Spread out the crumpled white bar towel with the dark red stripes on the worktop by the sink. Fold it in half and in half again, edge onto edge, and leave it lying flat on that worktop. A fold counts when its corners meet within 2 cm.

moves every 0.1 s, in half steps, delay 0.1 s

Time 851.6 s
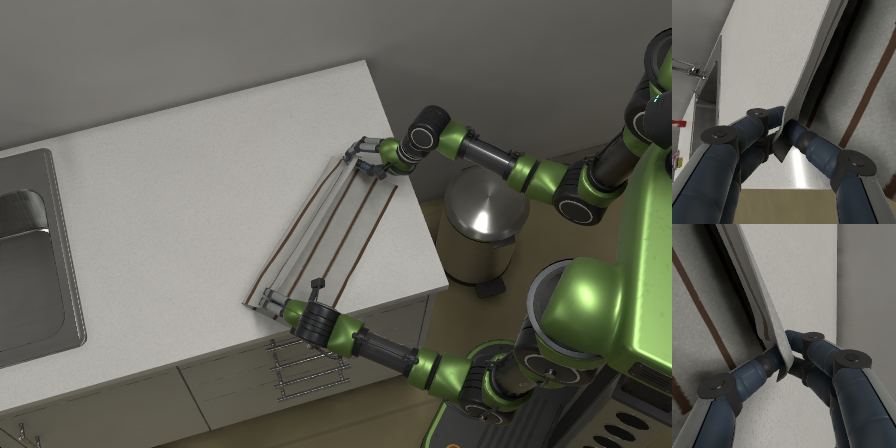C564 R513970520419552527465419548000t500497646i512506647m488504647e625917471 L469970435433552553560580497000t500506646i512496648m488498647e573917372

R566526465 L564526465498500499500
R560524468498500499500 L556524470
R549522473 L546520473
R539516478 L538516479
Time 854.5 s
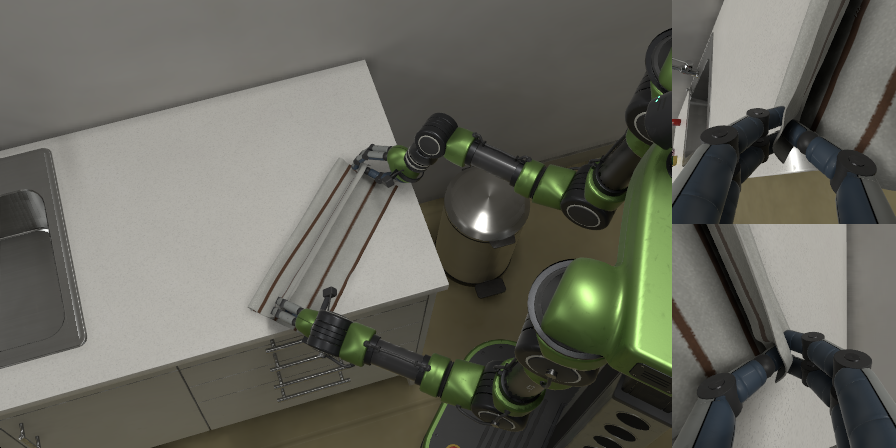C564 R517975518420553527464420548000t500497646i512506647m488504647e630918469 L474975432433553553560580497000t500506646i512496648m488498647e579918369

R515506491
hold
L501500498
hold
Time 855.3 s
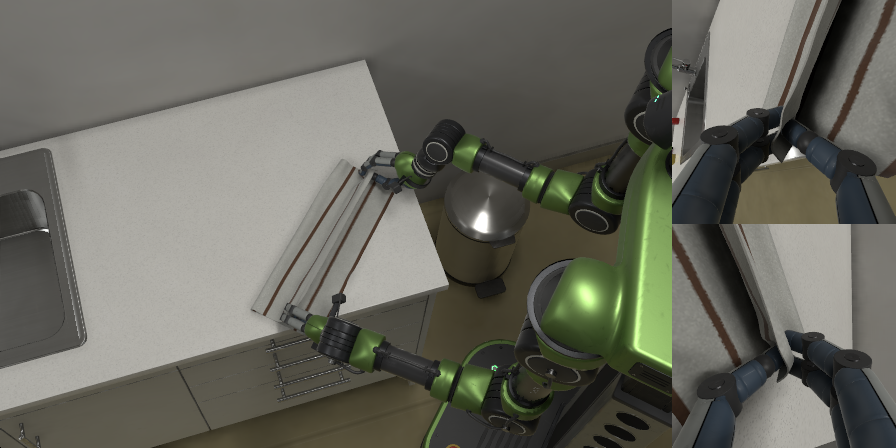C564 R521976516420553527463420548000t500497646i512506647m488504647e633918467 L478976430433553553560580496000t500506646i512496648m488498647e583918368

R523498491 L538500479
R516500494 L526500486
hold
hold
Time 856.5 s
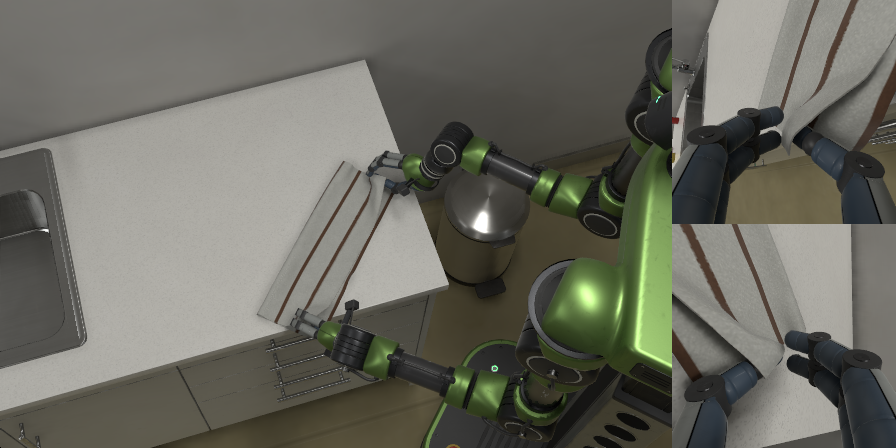C564 R525976514420553527463420548007t500487645i512511646m488511647e638918464 L485976426434553553561579496008t500513645i512488646m488488646e591918365

R551498477m500509500 L543494471t500508500m500491500
R557494475t500497500 L550494468i500497500m500497500
R557492475t500497500i500504500m500504500 L551492467t500504500i500496500m500496500
R557486475t500495500i500505500m500505500 L548486467t500505500i500495500m500495500
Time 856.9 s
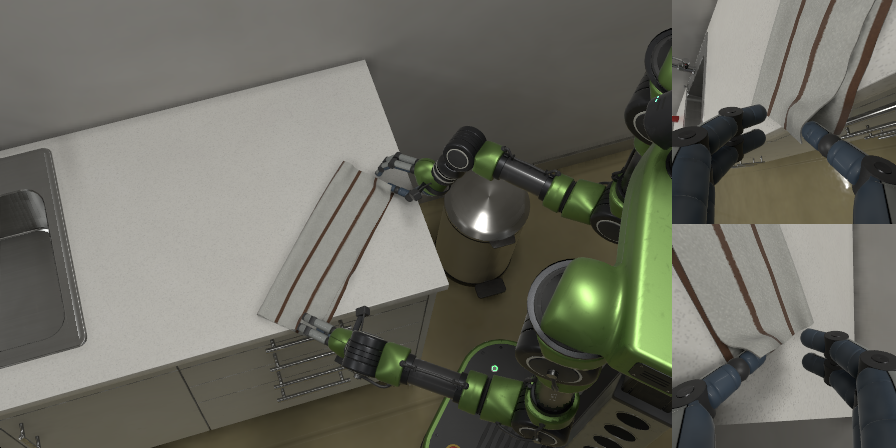C564 R532975511420553527463420548030t500476645i512523647m488523647e644918460 L491975422434553553561579496030t500524645i512477647m488477646e597918362

R553480478 L545480468
R549474480i500503500 L538474472
R540472483 L530472477
R527480489 L519480486
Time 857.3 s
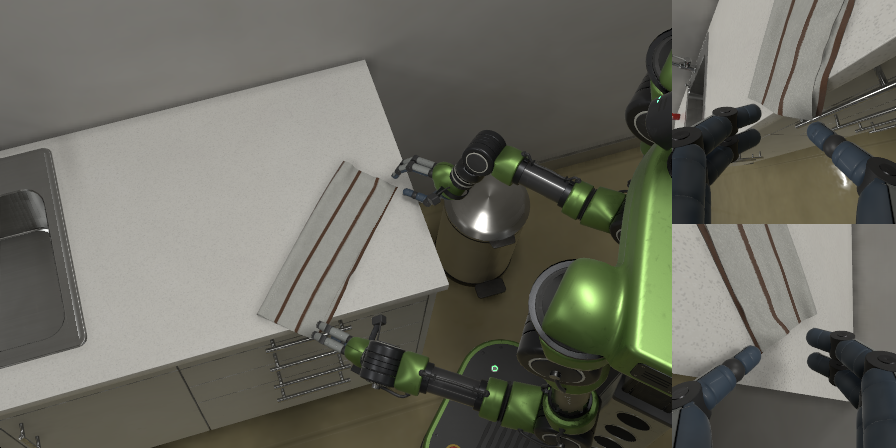C564 R542972507420553527463420548039t500471645i512527647m488527647e654917454 L499972416434553553561579496039t500529645i512472647m488473646e607916359

hold
hold
hold
hold
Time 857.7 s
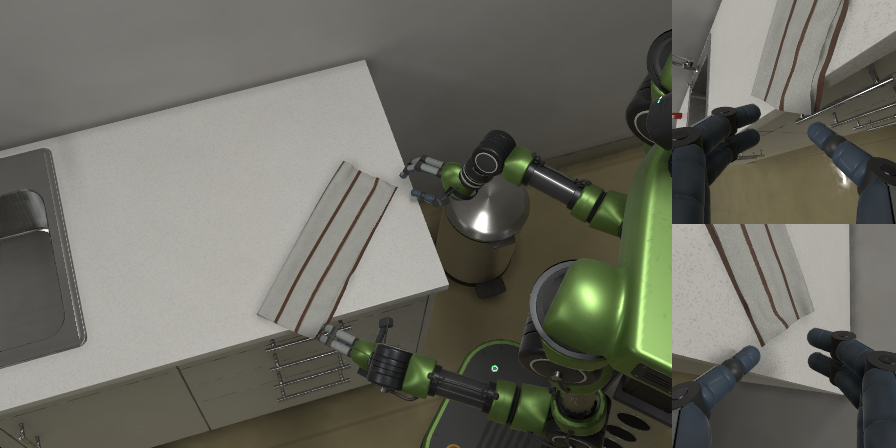C564 R545970506420553527463420548039t500471645i512528647m488528647e655916453 L501970415434553553561579496040t500529645i512472647m488472646e608915359

hold
hold
hold
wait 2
R477482480489506498500t500502500i500498500m500498500 L502500501501500506500t500504500i500496500m500496500
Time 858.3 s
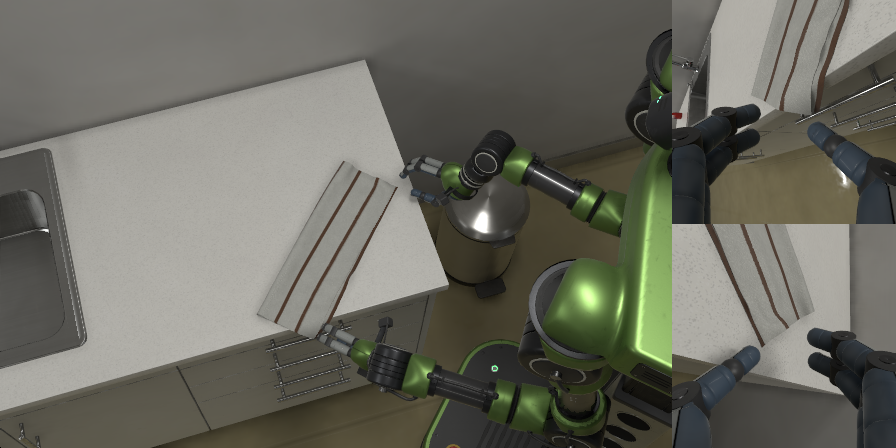C564 R544970506420553527463420548039t500471645i512528647m488528647e655916453 L501970415434553553561579496040t500529645i512472647m488472646e608915359

R450464462479516496500t500508498i500493498m500493498 L501500503499498512500
R420442440466526490500t500502499i500497499m500497499 L502500504501498517500
R403432426458532487500t500508498i500493498m500493498 L501500503500498522500m500498500
R392434417454536486500t500498501i500502501m500502501 L501500503501498524500
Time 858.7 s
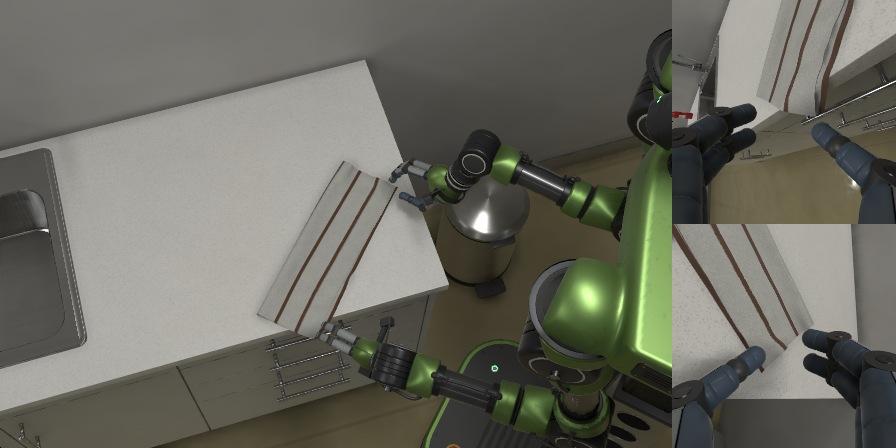C564 R533963497426561528467431565030t500476644i512523646m488523646e648918459 L501970416429547553554584497047t500532645i512469647m488469647e611915357

R386440411454538486500i500502501m500502501 L501500503500496526500
R383456406456542487500 L502500504500496526500
R380468399457544489500 L502500504501496524500
R378478398459546490500 L502498504501498524500
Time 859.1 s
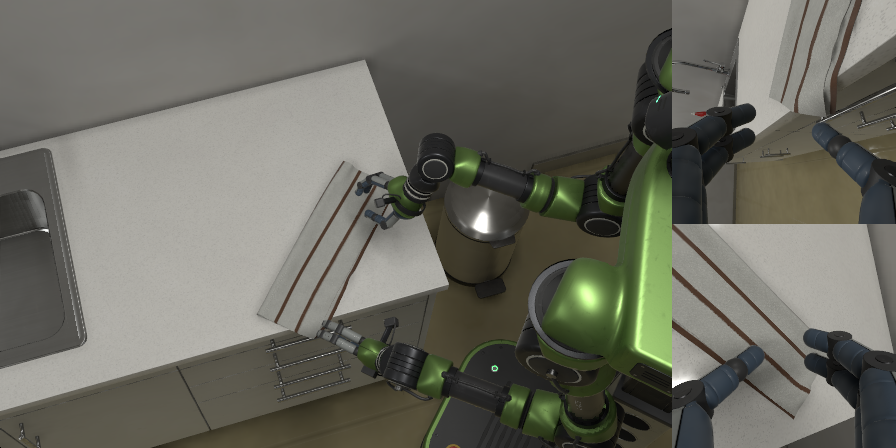C564 R516955484437572527479450584033t500474645i512525646m488525646e634918465 L501970416423538551542591497047t500533645i512468647m488468647e613914355

R376482397459546490500 L502500504502498526500
R378484398459548490500 L502500504501498527500
R378486398461548491500 L501500503500498526500
R379490396463550490500 L499500504500496526500
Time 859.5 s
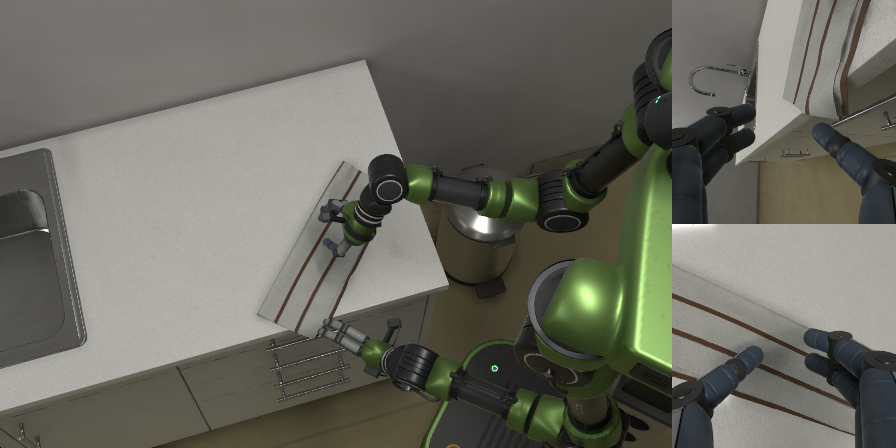C564 R493953464451584525506475597034t500474645i512525647m488525647e607913465 L500970417417524550526596498047t500533645i512468647m488468647e615912351

R381496393467550488500 L501500506501496524500
R387506392474548485500 L502500504501496524500
R393514391479548484500 L502500504501498524500
R406518402486542486500 L501498503499498523500
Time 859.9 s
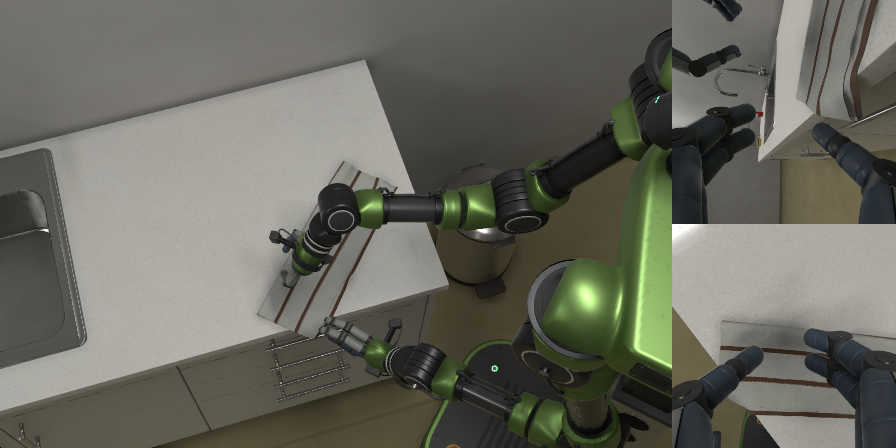C564 R473954445466591523532489594034t500474645i512525647m488525647e584901458 L500970418413511548512599498047t500533645i512468647m488468647e614912349

R423514418489536488500 L502498504501498520500
R453508447493522493500 L502498504501500513500
R479502477497512498500
hold
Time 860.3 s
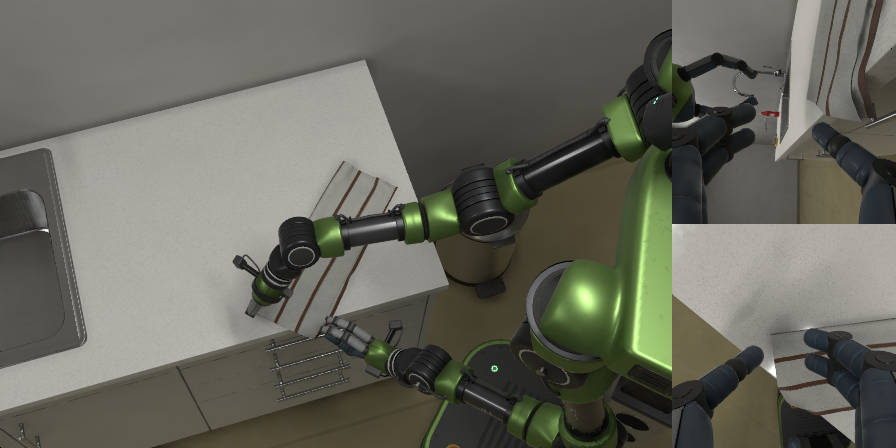C564 R463956434476594523546491588034t500474645i512525647m488525647e570889452 L499970418412504548503600499047t500533645i512468647m488468647e613912348

hold
hold
hold
hold
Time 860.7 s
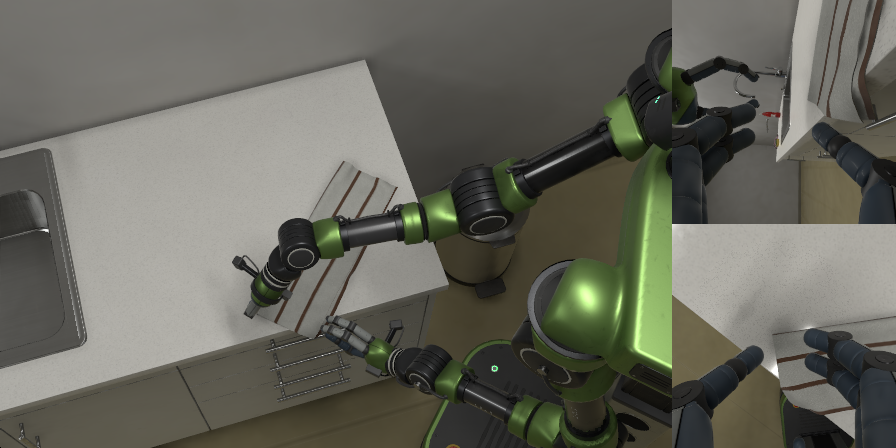C564 R463956434475594523547491588034t500474645i512525647m488525647e569888452 L500970418412503548503600499047t500533645i512468647m488468647e613913348

hold
R502498504
hold
hold
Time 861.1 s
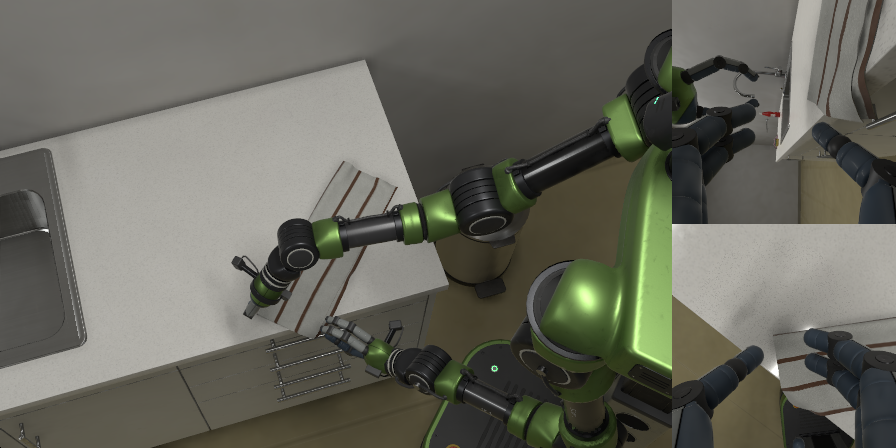C564 R463956434475594523547491588034t500474645i512525647m488525647e569888452 L499970418412503548503600499047t500533645i512468647m488468647e613913348

hold
hold
R503502499 L504502501
R503514499e500516500 L504514501e498516499
R504532501e500534500 L503532502e498536499
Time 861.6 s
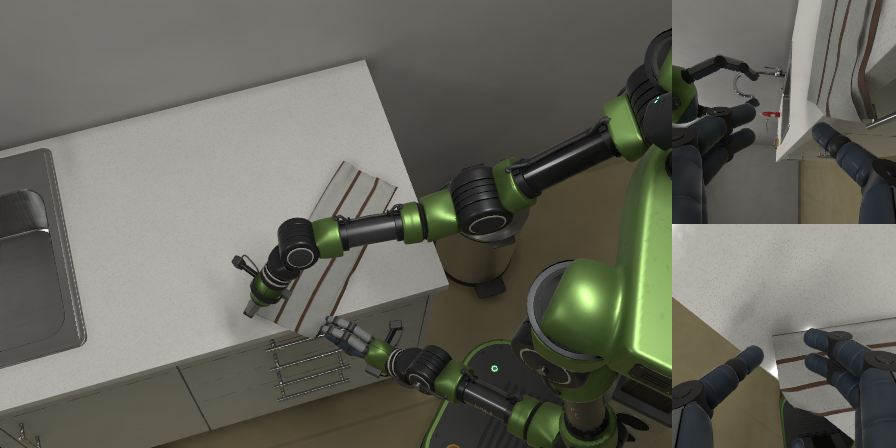C564 R463956434475594523547491588034t500474645i512525647m488525647e569888452 L500970418412503548503600499047t500533645i512468647m488468647e613913348

R504552501e500550500 L502552501e496552502
R503562502e497552501 L502562501e495556504
R502560501e497550501 L502562501e496556502
R502558501e497550501 L502558501e496556502
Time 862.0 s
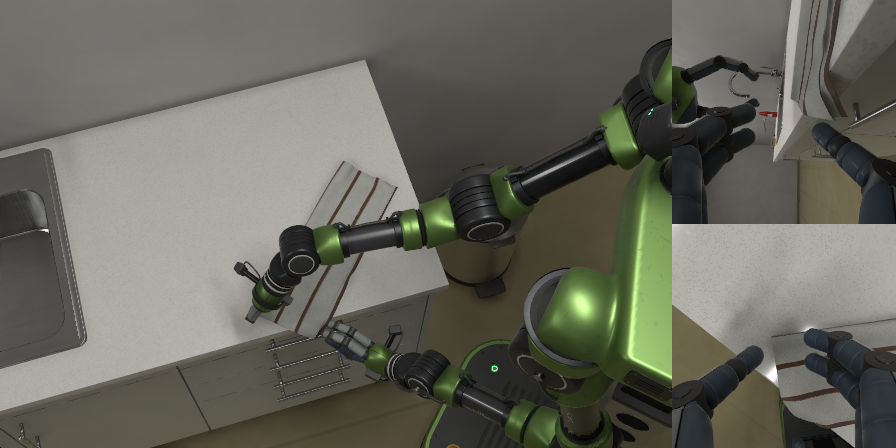C564 R463967434475594523547491588034t500474645i512525647m488525647e569897452 L500980418412503548503600499047t500533645i512468647m488468647e612922349

R502552501e499552502 L502552501e497554501
R503544499e502554501 L504544501e501552498
R502528501e502548501 L504530501e504544498
Re502528501 Le502526497
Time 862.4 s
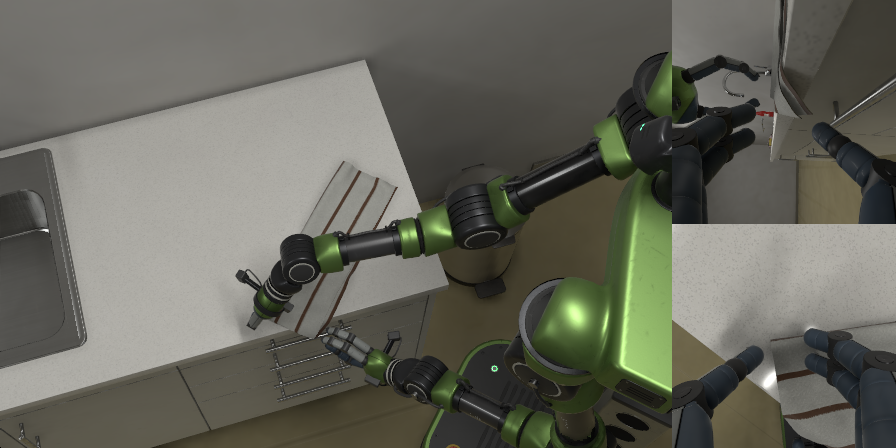C564 R463974434475594523547491588034t500474645i512525647m488525647e569903452 L500988418412503548503600499047t500533645i512468647m488468647e612929349

L502502501
hold
R504500501
hold
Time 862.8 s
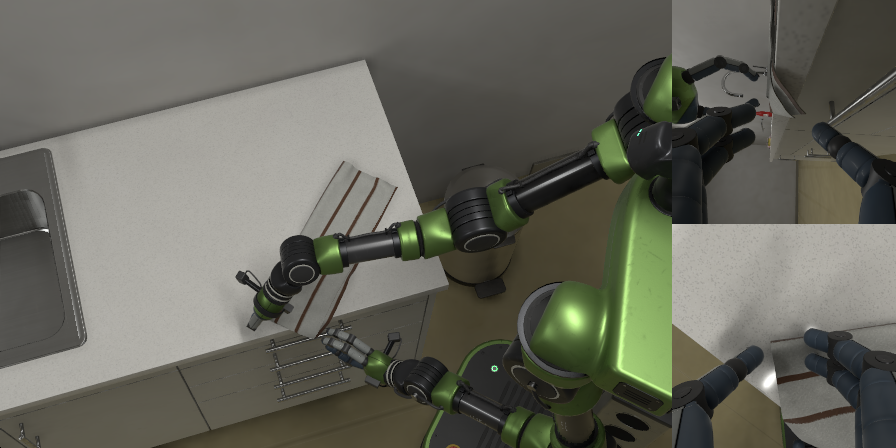C564 R463975434475594523547491588034t500474645i512525647m488525647e569907452 L500989418412503548503600499047t500533645i512468647m488468647e613932348

hold
R504502501 L498500503t500506500i500495500m500495500
R503504502 L493500507
R503508502 L486502510
R503510502 L481502514
R503514502 L475500517
